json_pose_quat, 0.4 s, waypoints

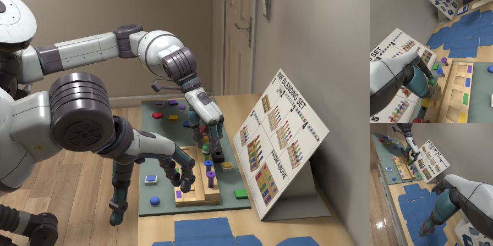R 499 -636 291, 0 0 -100, 87 50 0, 119, tips 21 -14 152, 30 130 154, 6 130 155. L 718 -215 116, 2 -2 -100, -56 83 -3, 9, tips 22 -37 153, 24 -78 155, 9 -56 79. Base. Camera 443 -1235 763, 18 86 -48, 98 -22 -3
{"right": {"position": [0.499, -0.636, 0.291], "rotation": [0.000, 0.501, 0.866, -0.001], "gripper": 0.119, "thumb": [0.021, -0.014, 0.152], "index": [0.030, 0.130, 0.154], "middle": [0.006, 0.130, 0.155]}, "left": {"position": [0.718, -0.215, 0.116], "rotation": [0.004, -0.294, 0.956, -0.012], "gripper": 0.009, "thumb": [0.022, -0.037, 0.153], "index": [0.024, -0.078, 0.155], "middle": [0.009, -0.056, 0.079]}, "base": [0.000, 0.000, 0.000]}

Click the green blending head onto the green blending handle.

{"right": {"position": [0.499, -0.637, 0.291], "rotation": [0.000, 0.505, 0.863, 0.000], "thumb": [0.021, -0.013, 0.152]}, "left": {"position": [0.719, -0.215, 0.118], "gripper": 0.000, "thumb": [0.024, -0.049, 0.150], "index": [0.025, -0.066, 0.152], "middle": [0.009, -0.055, 0.079]}}
